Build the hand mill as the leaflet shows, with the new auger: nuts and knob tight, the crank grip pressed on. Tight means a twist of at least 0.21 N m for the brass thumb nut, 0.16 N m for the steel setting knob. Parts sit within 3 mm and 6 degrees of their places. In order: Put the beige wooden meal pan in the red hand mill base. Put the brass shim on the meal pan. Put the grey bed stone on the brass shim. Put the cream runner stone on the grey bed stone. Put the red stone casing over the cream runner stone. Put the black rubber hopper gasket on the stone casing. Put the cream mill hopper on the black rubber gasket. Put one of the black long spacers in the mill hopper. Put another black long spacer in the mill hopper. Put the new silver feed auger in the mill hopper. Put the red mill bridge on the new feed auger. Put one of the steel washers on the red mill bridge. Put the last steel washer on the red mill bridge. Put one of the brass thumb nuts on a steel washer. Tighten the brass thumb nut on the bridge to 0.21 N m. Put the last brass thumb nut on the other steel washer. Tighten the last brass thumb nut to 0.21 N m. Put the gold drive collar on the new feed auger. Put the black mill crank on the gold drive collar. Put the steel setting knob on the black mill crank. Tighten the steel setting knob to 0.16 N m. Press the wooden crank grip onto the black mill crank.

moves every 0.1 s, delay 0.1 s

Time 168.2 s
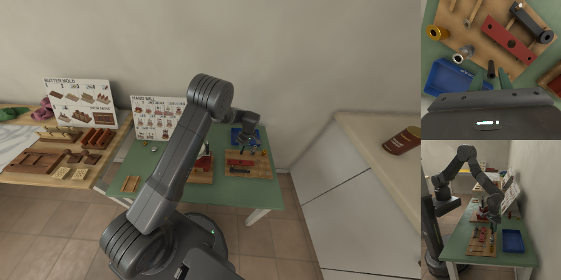C550 R551676380500600500419500442034e500554334 E439550

hold
hold
hold
hold
R499491499
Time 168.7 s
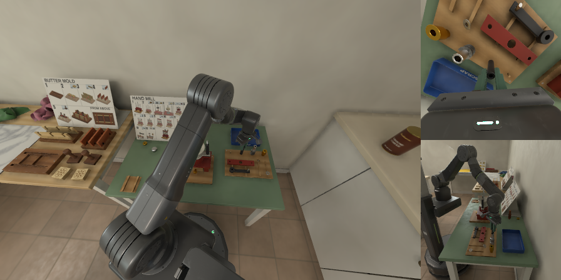C550 R551676380500600500419500442017e500554334 E439550

R498483499
R498477499
R495476499
R482473498
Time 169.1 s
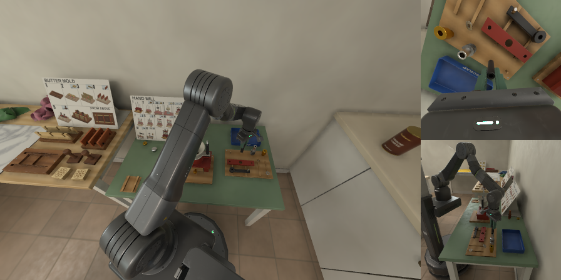C550 R550667380500600500419500442017e498548331 E439550

R466471496
R455468494
R449468493
R446469493
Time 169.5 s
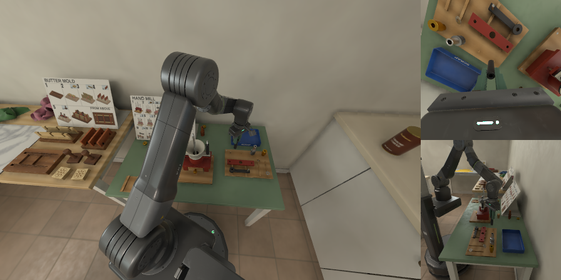C550 R533654378500600500419500442017e485535325 E439550

R445470493
R445469496
R446467499500499500500
R448463501500498500500
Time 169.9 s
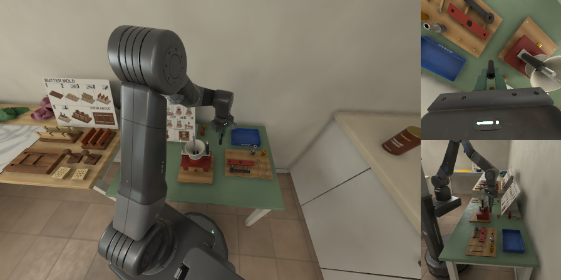C550 R509640376501600500419501441017e470523315 E439550

R451460500500495501500
R452460497500490501500
R452462493500484501500
R451466486500477500500
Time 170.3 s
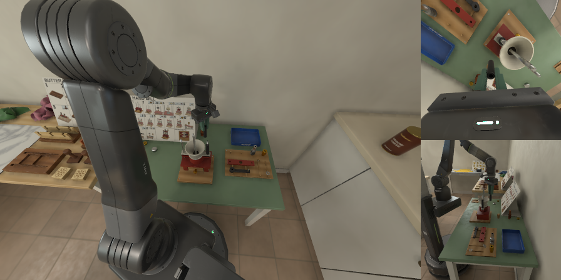C550 R488623375500600500428501430017e458514303 E439550

R451470479500473500500
R455475476499472501500
R461481477499473501500
R471489481500479501500
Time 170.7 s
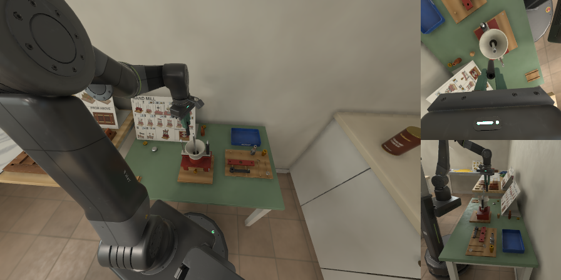C550 R469613366500600500462500407017e451508287 E439550

R480496486500485500500
R490503492500492500500
R496506497
R499505499
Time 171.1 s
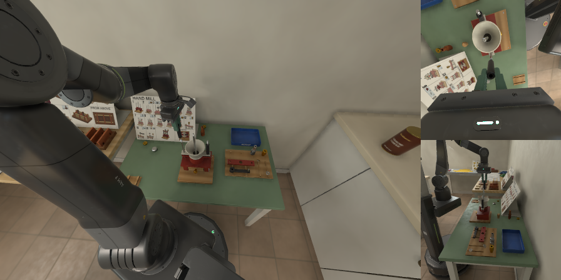C550 R464613362500600500475500403017e450507283 E439550

hold
hold
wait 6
R501500498
R502501497
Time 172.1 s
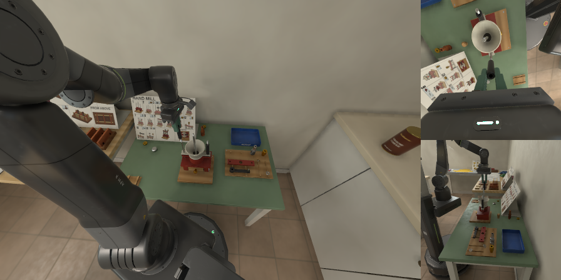C550 R464614362500600500475500403017e450507283 E439550

R502502498
R500504498
R499505499
R499505499
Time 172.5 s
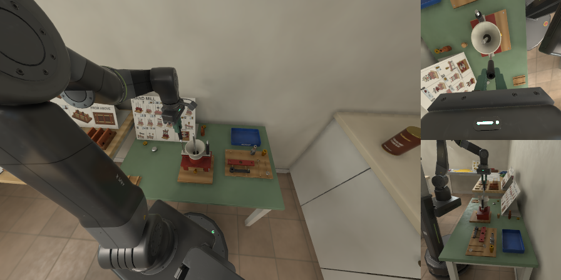C550 R465615361500600500475500403017e450507284 E439550

R500505499
R500505498
R500505498
R500504498
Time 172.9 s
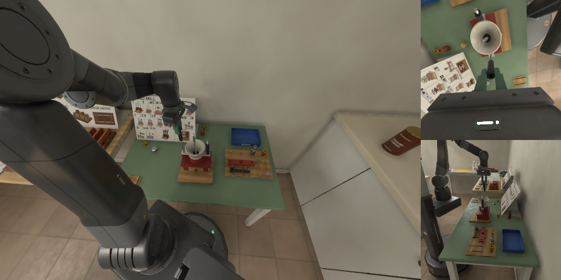C550 R465618361500600501475501403017e450508285 E439550

R500504499
R500505499
R500505499
R500504499
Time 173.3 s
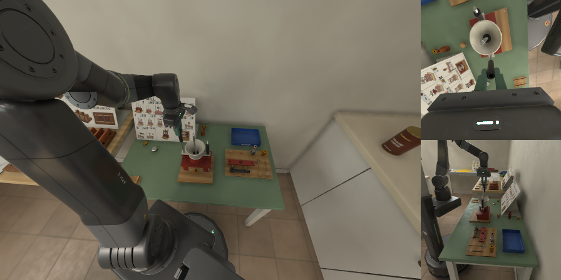C550 R465620361500600500475500403017e450508287 E439550

R500504499
R500504499
R500503498
hold
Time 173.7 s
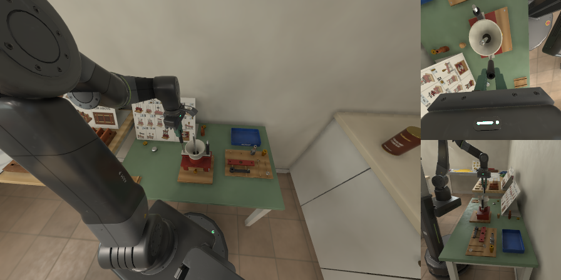C550 R465622361500600501475500403017e450508288 E439550

hold
hold
R500506499
R500513499
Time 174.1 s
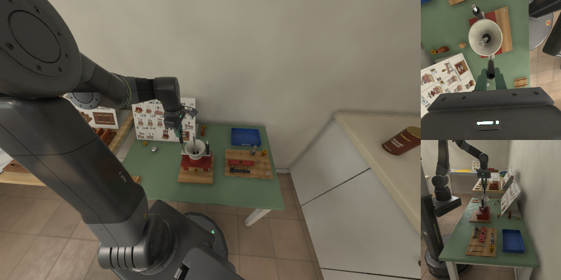C550 R465623361500600501475501403017e450509289 E439550

R500520499
R500523499
R500524499
R500524499
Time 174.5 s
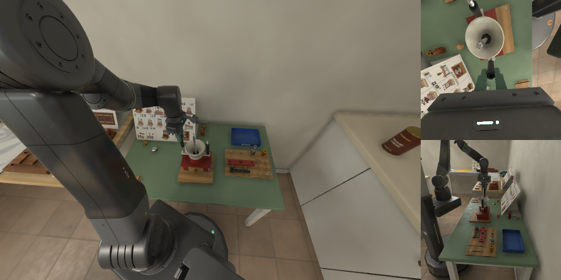C550 R465633361500600500475500403017e450511295 E439550

R500523499
R500521500
R500516500
R500510500
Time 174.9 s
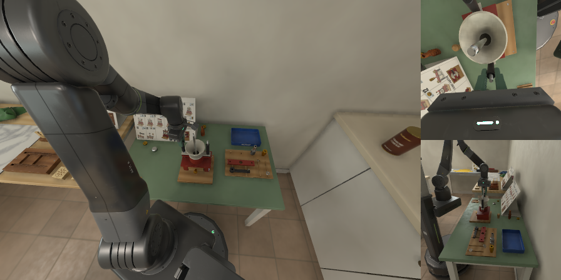C550 R464642362500600500475500403017e449514302 E439550

R500505499
hold
hold
R500499500500500500515
R500499500500500500509
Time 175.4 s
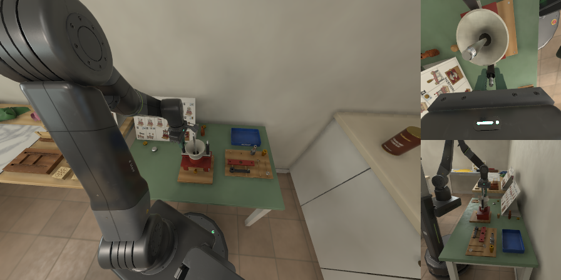C550 R464644362500600500475500403017e449514304 E439550

hold
hold
R500499499
hold
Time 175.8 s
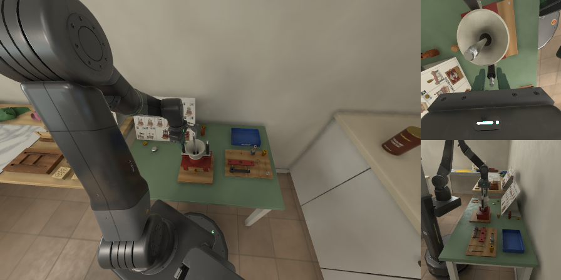C550 R464644362500600500475500403026e449514303 E439550

hold
hold
R500490499
R501478499500500500509
R505461498
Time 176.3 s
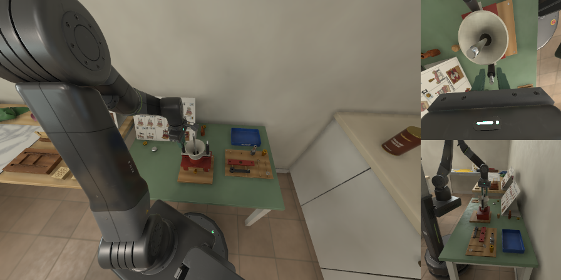C550 R465639362500600500475500403026e449513300 E439550

R510448497
R522446495500501501500
R535454493500503501500
R548468493500506502500
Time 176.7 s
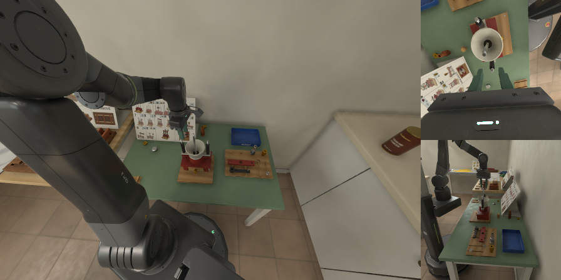C550 R474617360499600501473500404035e452508286 E439550

R556483494501509503500
R561501498502512505500
R561515501502516506500
R560524505503519506500
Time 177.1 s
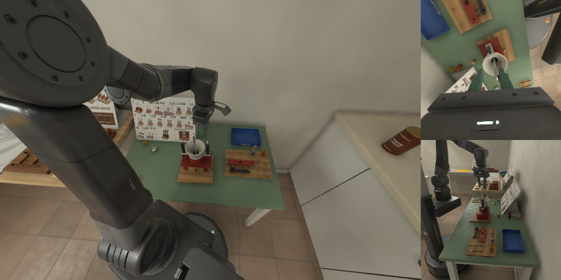C550 R500616359491600504456500410035e462510290 E439550

R557529507505520506500
R554532509506521507500
R552534511506523507500
R552535513507524506500
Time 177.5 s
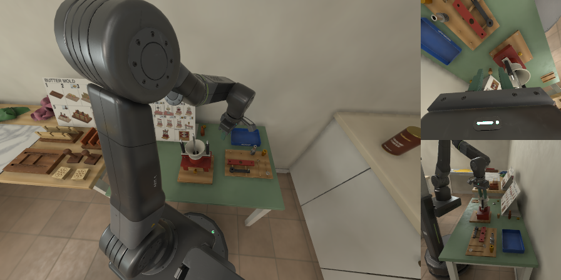C550 R524630363483597516430500429035e479518302 E439550

R553534514508524506500
R554532516509524505500
R555532518510525504500
R554531518510525503500
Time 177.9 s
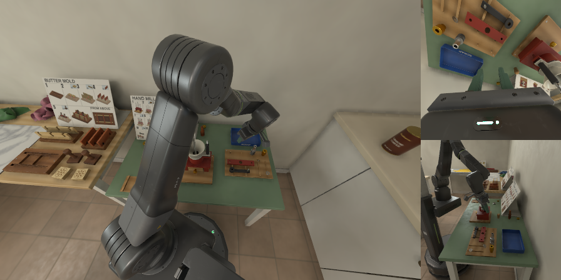C550 R548644370484593534409500458035e498530309 E439550

R551531517510524503500
R541527516509520502500
R530523513506515500500
R516517508504509499500
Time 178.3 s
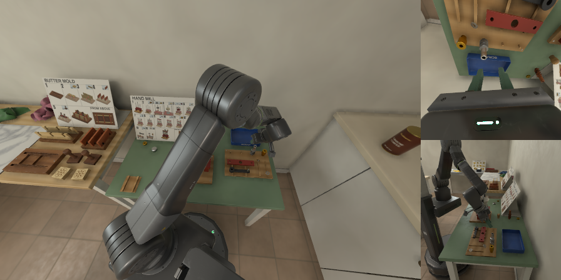C550 R567656377493587548401500487035e510541313 E439550

R505512504
R500506501
R498502500500500500500
hold
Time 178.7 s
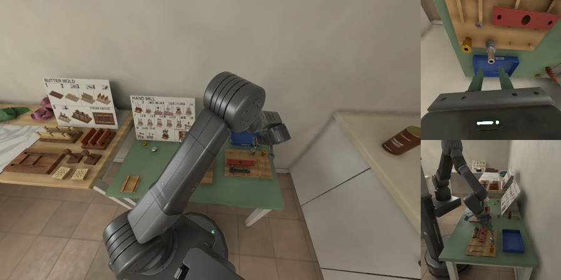C550 R569660378495587550401500490035e512544314 E439550

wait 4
R498498500
hold
R498499500
hold
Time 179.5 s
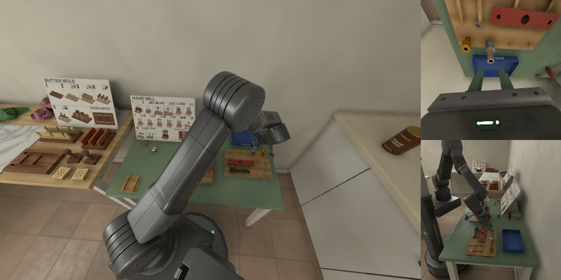C550 R568660378495587550401500490035e512544314 E439550

hold
R499508500
R499517499
R499522499
R498523498
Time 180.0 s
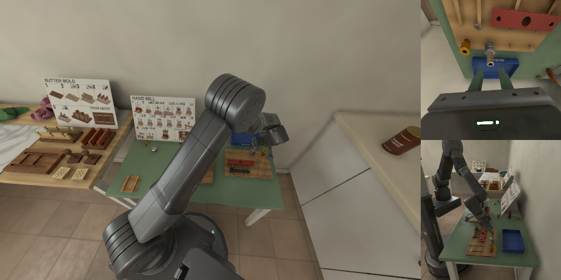C550 R569665378495587550401500490035e514547316 E439550

R498520499
R498515499
R499507499
hold
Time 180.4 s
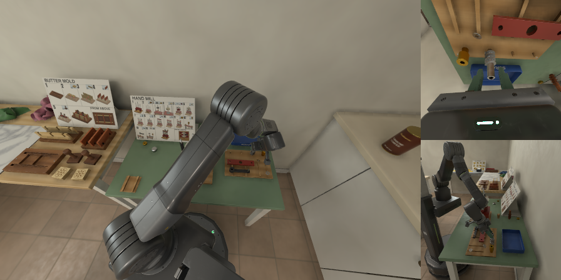C550 R568673377495587550401500490035e517551318 E439550

hold
R498499500500500500465
hold
hold
hold
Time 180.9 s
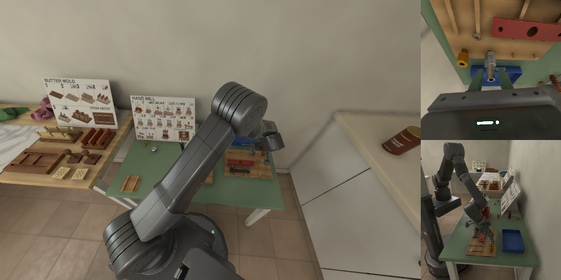C550 R568673377495587550401500490017e517551318 E439550

hold
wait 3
R499491500
R499483500
R498479499
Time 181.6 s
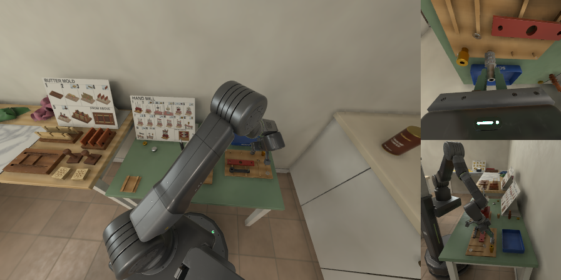C550 R568670377495587550401500490017e515549317 E439550

R495478499
R484474497500498500500
R472469495500497500500
R460464491500495500500
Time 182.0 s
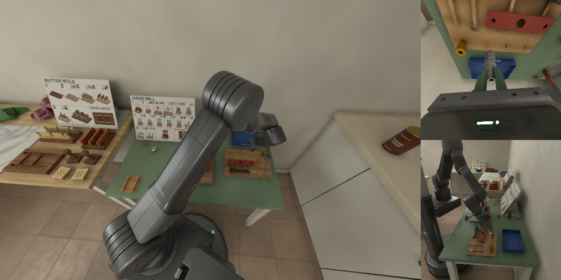C550 R562659376494587550401500487017e509540313 E439550

R453461489500494500500
R449459489500493500500
R449460490500492500500
R449459490500490500500
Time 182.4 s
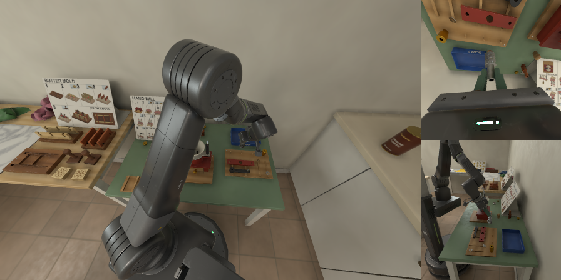C550 R541642372489587549403500478017e493524305 E439550

R450457490500488500500
R450456492500484501500
R450455494500481501500
R451456493500481500500
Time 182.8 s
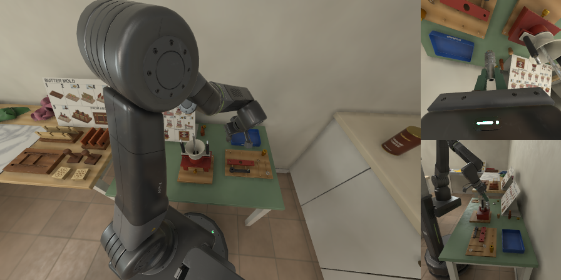C550 R520623368478587545410500456017e477514293 E439550

R451457490500482500500
R449460488500484501500
R449464487500487501500
R450468488500489500500
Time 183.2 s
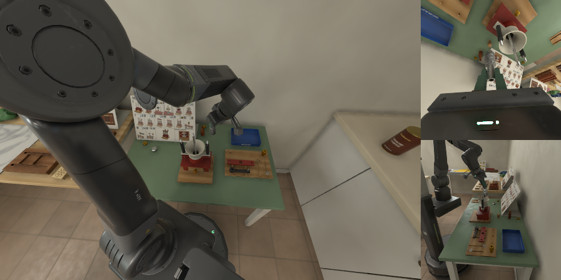C550 R498606364469587539422500437017e463507280 E439550

R453472489500490500500
R463481491500493501500
R475490494500496501500
R487499497500497500500
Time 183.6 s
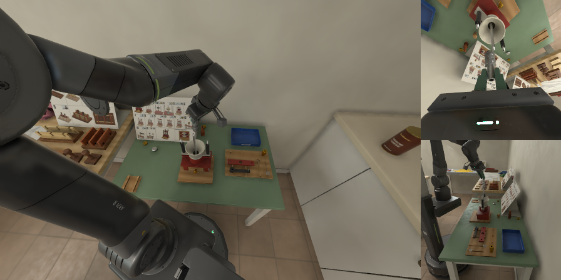C550 R483598360465587535429500429017e455505270 E439550

R495505498
R499505499
hold
hold
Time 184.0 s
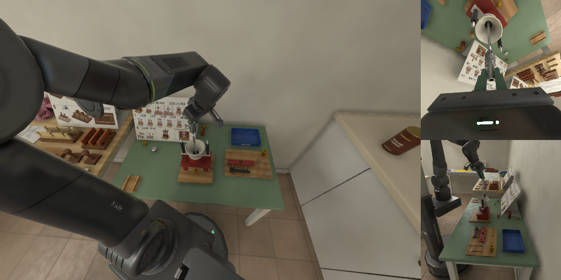C550 R482600360464587535430500428017e455505271 E439550

hold
hold
hold
hold
R499500499
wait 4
R499500500
R499502500
R498503499
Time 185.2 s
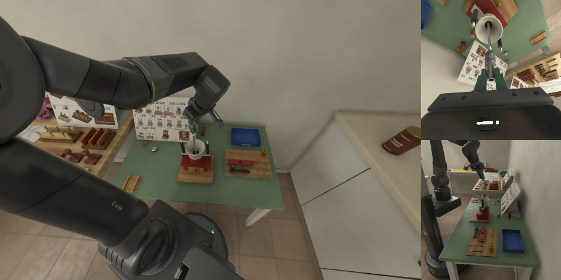C550 R482600360464587535430500428017e456505271 E439550

R498504499
R499504499
R499504499
R499504499
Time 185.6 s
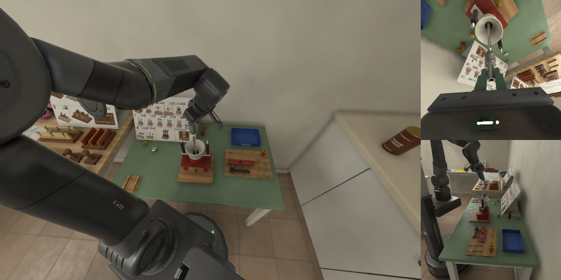C550 R481602360464587535431500428017e456505272 E439550

R499504499
R500504499
R500504499
R499504499
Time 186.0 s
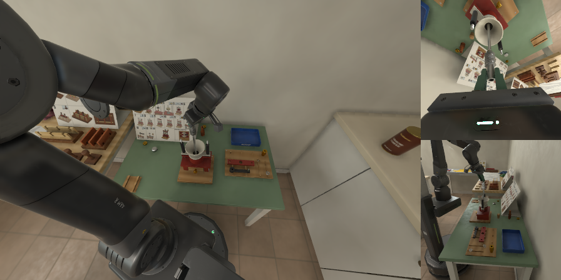C550 R482604360464587535430500428017e456506273 E439550

R499504499
R499504499
R499503500
hold
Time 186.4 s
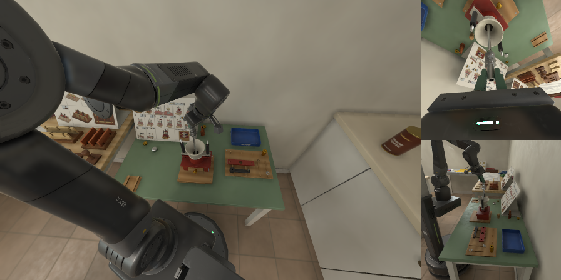C550 R481606360464587535431500428017e457506274 E439550

hold
hold
R500507499
R500517499
R499528500
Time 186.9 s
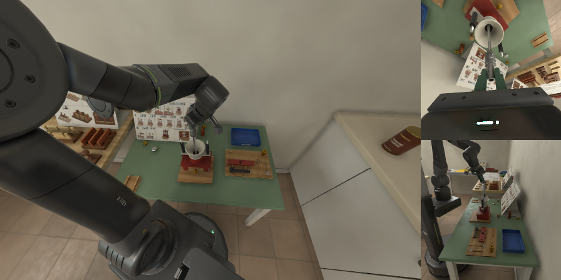C550 R482609360464587535430500428017e458506276 E439550

R499535500
R498539499
R498539499
R498538499
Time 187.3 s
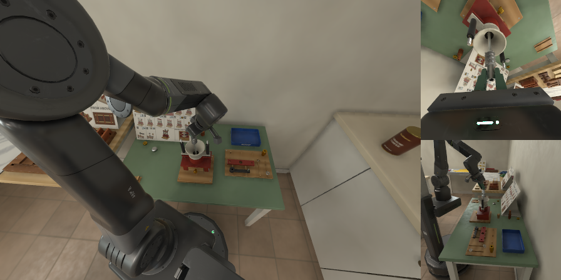C550 R481625360464587535431500428017e463509287 E439550

R498537499
R499533499
R499528498
R499519499
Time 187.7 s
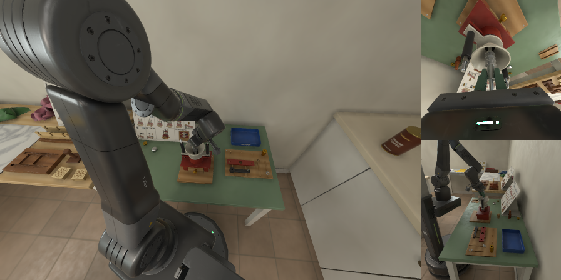C550 R481640359464587535430500428016e468513297 E439550

R499511499
R499505499
hold
hold
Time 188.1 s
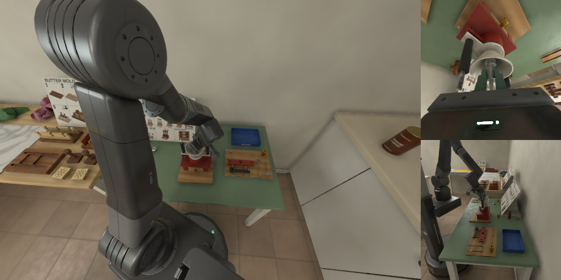C550 R481645359464587535430500428016e470514300 E439550

R499499499
hold
hold
hold
R499500500500500500515
R499500500500500500510
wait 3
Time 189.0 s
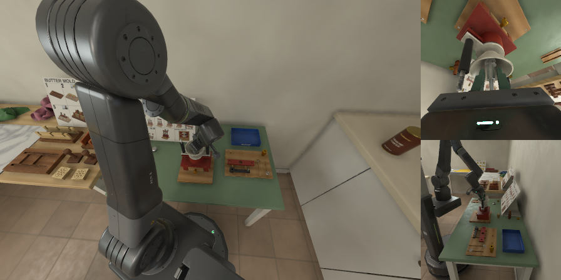C550 R481645360464587535430500428026e470515300 E439550

R499499499
hold
hold
R502492497
R505485494
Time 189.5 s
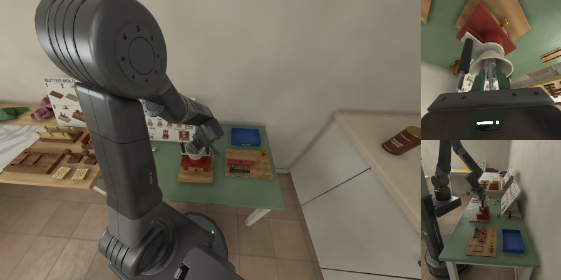C550 R482644359464587535430500428026e470514299 E439550

R506481490
R507483486499498499521
R509487476496492495500
R513493467493486492500
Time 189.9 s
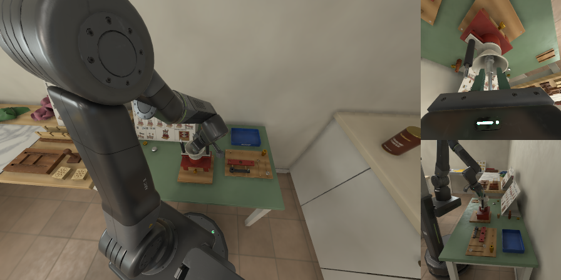C550 R485637352465589531434500425026e467511291 E439550

R521502472493485491500
R532510484494486491500
R544518498494486491500
R553523508495486491500
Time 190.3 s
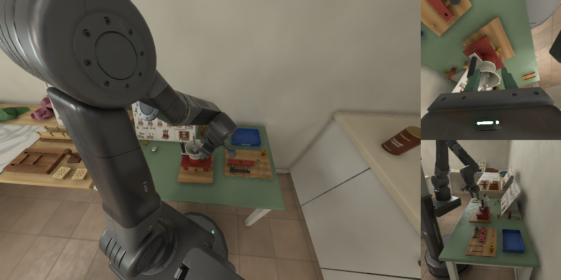C550 R499640345472595515452500412047e472513295 E439550

R558527516496486490500
R558529519496487489500
R556530521496487489500
R554531522497486489500
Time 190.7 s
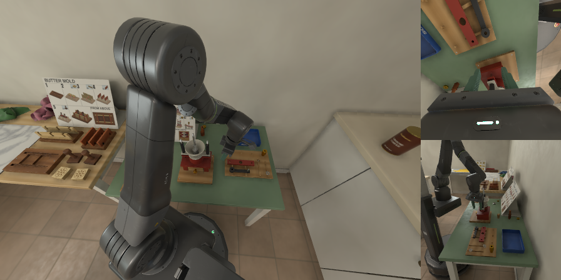C550 R524652353484599504471500404047e486525310 E439550

R551535522498486489500
R546539520499487489500
R534542515500490492500
R521541508500494495500
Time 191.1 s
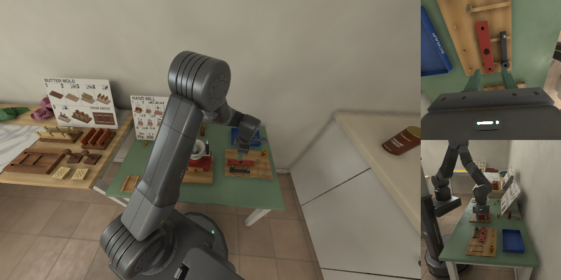C550 R543669361497600500490500401047e497540323 E439550

R510531503500497496500
R503519501
R499508500
hold
